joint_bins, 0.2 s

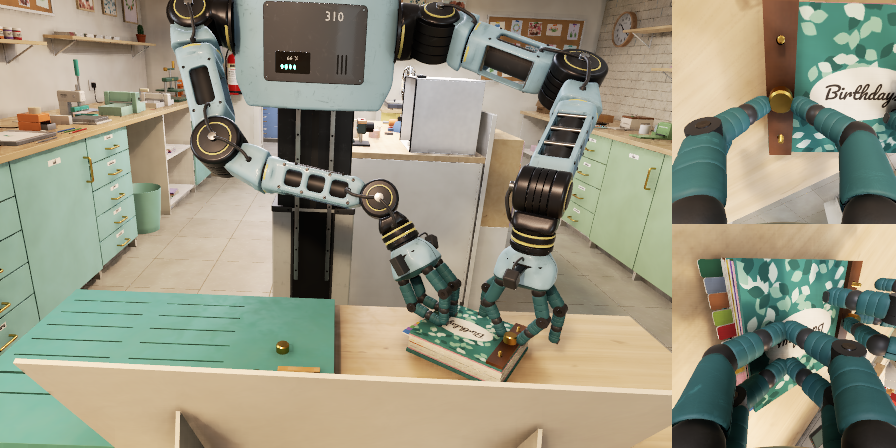R joints 34 -10 -84 67 11 -47 35, 385 240 50, 39 51 -77, 47 61 64, 0, tips 18 -4 129, 19 5 131, -19 6 132, -19 -3 130. L joints 59 63 -90 93 -107 64 -94, 435 339 60, -1 0 -100, -61 -79 1, 14, tips 19 12 131, 19 -18 132, -19 -56 131, -19 56 131. Torso joints 833. Base. Camera 1062 40 441, -94 2 -33, 0 100 4

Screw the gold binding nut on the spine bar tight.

128 128 128 128 128 128 128 0 128 128 128 128 128 128 128 128 128 128 128 128 130 127 127 122 130 127 65 0 128 128 128 128 128 128 128 128 128 128 128 128 128 128 128 128
